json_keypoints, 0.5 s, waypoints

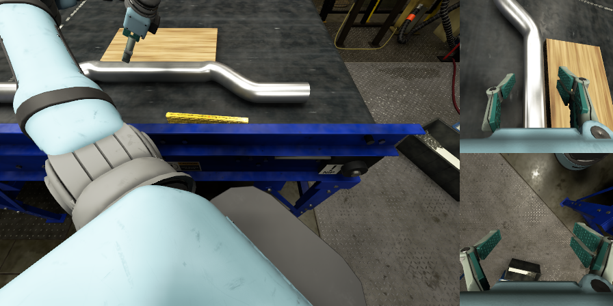R 522 -387 7, 0 0 -100, 0 100 0, 120. L 254 658 124, -29 58 -76, 70 67 24, 78. Camera 68 48 435, 37 37 -85, 71 -71 0
{"right": {"points": [521.6, -387.5, 127.1, 521.6, -457.5, 7.1, 521.5, -317.5, 7.1]}, "left": {"points": [288.8, 588.6, 215.4, 288.2, 690.7, 135.6, 219.8, 625.0, 111.9]}}

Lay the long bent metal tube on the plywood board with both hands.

{"right": {"points": [525.7, -380.8, 131.5, 526.6, -429.3, 10.9, 527.9, -329.4, 12.1]}, "left": {"points": [298.1, 592.2, 152.9, 297.5, 694.3, 73.1, 229.1, 628.6, 49.5]}}
